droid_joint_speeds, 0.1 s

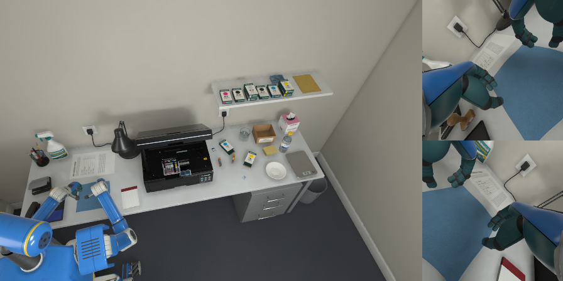R joints 17 13 -15 105 9 -80 16, 577 -137 807, 0 0 -100, 99 13 0, 29, tips 15 25 125, 21 68 126, 4 69 125. L joints 29 13 -34 97 8 -80 35, 580 16 808, 0 0 -100, -98 18 0, 29, tips 15 -25 125, 21 -69 125, 4 -69 125. Torso joints 599. Base. Camera -339 -565 2387, 59 -17 -79, -21 -98 5

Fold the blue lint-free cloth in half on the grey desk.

[-0.02, -0.01, -0.02, -0.06, -0.02, 0.08, 0.00, 0.70, 0.000, 0.000, 0.000, 0.000, 0.000, 0.000, 0.000, 0.000, 0.000, -0.04, 0.00, -0.02, -0.03, -0.03, 0.06, 0.01, 0.70, 0.000, 0.000, 0.000, 0.000, 0.000, 0.000, 0.000, 0.000, 0.000, -0.001, 0.000, 0.000, 0.00]
